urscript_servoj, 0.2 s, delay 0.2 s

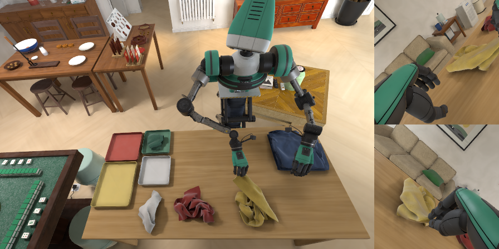R joints 66 37 -81 97 10 -54 73, 608 -64 123, 37 6 -93, 92 14 38, 0, tips 15 38 125, 24 49 125, 4 50 126, -13 47 122, -28 49 109. L joints 36 34 -22 98 44 -60 0, 608 188 173, 24 -11 -96, -88 40 -26, 44, tips 15 -17 124, 21 -76 125, 4 -76 125, -13 -77 122, -28 -79 109. Torso joints 285. Base. Camera 1011 -276 1108, -61 -8 -79, -1 100 -9
servoj([1.1432, 0.6403, -1.4077, 1.6995, 0.1801, -0.9497, 1.2766]) # right
rq_move(255) # right
set_thumb([0.015, 0.038, 0.125]) # right
set_index([0.024, 0.049, 0.125]) # right
set_middle([0.004, 0.050, 0.126]) # right
set_ring([-0.013, 0.047, 0.122]) # right
set_little([-0.028, 0.049, 0.109]) # right
servoj([0.6212, 0.5987, -0.3902, 1.7054, 0.7661, -1.0514, 0.0037]) # left
rq_move(138) # left
set_thumb([0.015, -0.017, 0.124]) # left
set_index([0.021, -0.076, 0.125]) # left
set_middle([0.004, -0.076, 0.125]) # left
set_ring([-0.013, -0.077, 0.122]) # left
set_little([-0.028, -0.079, 0.109]) # left
set_torso([0.285])
set_base([0.000, 0.000, 0.0000])

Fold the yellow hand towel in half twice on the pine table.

servoj([1.1409, 0.6483, -1.4069, 1.7104, 0.1800, -0.9522, 1.2772]) # right
set_thumb([0.017, 0.063, 0.115]) # right
set_index([0.020, 0.037, 0.121]) # right
set_middle([0.004, 0.044, 0.123]) # right
set_ring([-0.013, 0.048, 0.121]) # right
servoj([0.6225, 0.5998, -0.3924, 1.7139, 0.7634, -1.0656, 0.0125]) # left
set_thumb([0.015, -0.018, 0.124]) # left
set_index([0.021, -0.076, 0.126]) # left
set_middle([0.004, -0.075, 0.125]) # left
